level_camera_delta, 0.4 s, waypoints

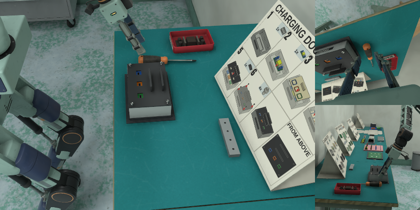R -60 596 823, 45 90 2, -7 1 100, 51. Base. Camera 687, 0 74 68, 100 0 0

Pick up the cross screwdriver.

R524562505500501500500 B500500500
